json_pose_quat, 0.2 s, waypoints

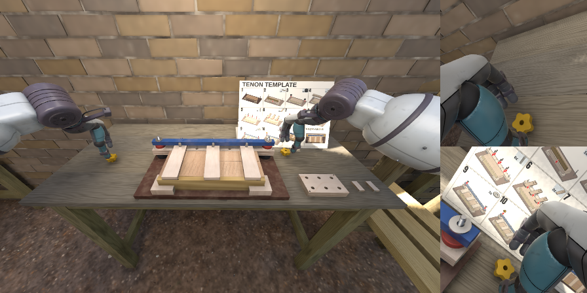R 800 -194 69, 0 0 -100, 96 28 0, 54, tips 21 19 153, 30 94 155, 6 94 154. L 653 534 64, 0 0 -100, -78 -63 0, 52, tips 21 -22 153, 30 -94 154, 6 -94 154. Camera 263 13 425, 79 12 -60, 15 -99 0
{"right": {"position": [0.800, -0.194, 0.069], "rotation": [0.001, -0.599, -0.801, 0.002], "gripper": 0.054, "thumb": [0.021, 0.019, 0.153], "index": [0.030, 0.094, 0.155], "middle": [0.006, 0.094, 0.154]}, "left": {"position": [0.653, 0.534, 0.064], "rotation": [0.000, 0.903, -0.429, -0.001], "gripper": 0.052, "thumb": [0.021, -0.022, 0.153], "index": [0.030, -0.094, 0.154], "middle": [0.006, -0.094, 0.154]}}

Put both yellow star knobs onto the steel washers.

{"right": {"position": [0.801, -0.194, 0.063], "rotation": [-0.002, -0.604, -0.797, 0.001], "gripper": 0.053, "thumb": [0.021, 0.021, 0.153], "index": [0.030, 0.095, 0.155], "middle": [0.006, 0.095, 0.154]}, "left": {"position": [0.653, 0.534, 0.059], "gripper": 0.053, "thumb": [0.021, -0.021, 0.153], "index": [0.030, -0.095, 0.155]}}
